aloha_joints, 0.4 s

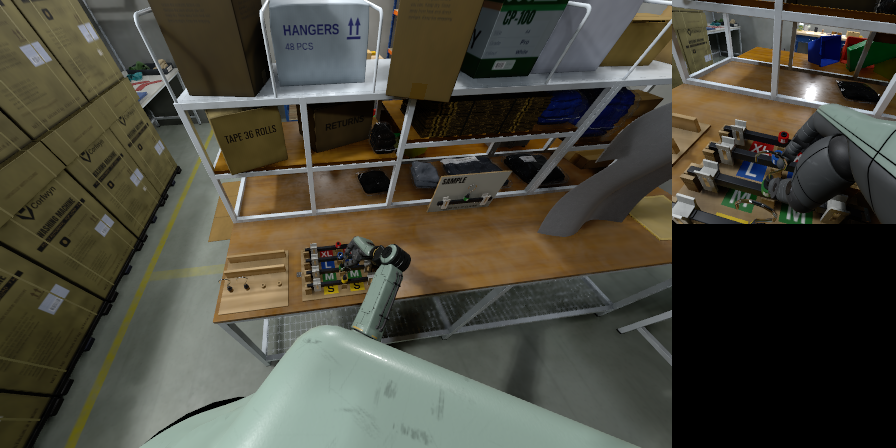R joints 96 17 88 40 -82 -17, 196 -552 131, 44 19 -88, 40 -92 0, 5, tips 20 39 148, 21 74 150, 8 51 82, -13 49 74. Torso joints 821. Base. Head -69 49. Camera 58 -73 911, 24 -61 -75, -93 -36 0
[1.674, 0.292, 1.544, 0.696, -1.430, -0.300, 0.04, 0.020, 0.039, 0.148, 0.021, 0.074, 0.150, 0.008, 0.051, 0.082, -0.013, 0.049, 0.074, 0.821, 0.000, 0.000, 0.000, -1.200, 0.851]

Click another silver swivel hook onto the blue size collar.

[1.693, 0.318, 1.569, 0.700, -1.481, -0.281, 0.06, 0.019, 0.038, 0.148, 0.021, 0.074, 0.150, 0.008, 0.052, 0.086, -0.013, 0.049, 0.079, 0.821, 0.000, 0.000, 0.000, -1.200, 0.851]
